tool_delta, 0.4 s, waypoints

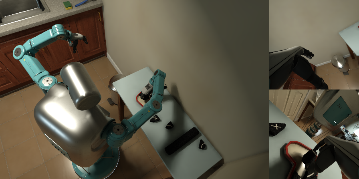R 157 1188 657, 0 100 0, -86 0 -52, 33, tips 15 13 124, 15 79 125, 6 45 63. L -329 926 897, 0 100 0, -58 0 -82, 96, tips 15 12 123, 21 -106 124, 4 -106 125. Base. Camera 2055, 5 86 52, 100 -6 0

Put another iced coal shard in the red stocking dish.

R500500504500500500485t501514498i501486498m500500500 L500500500 B500500500
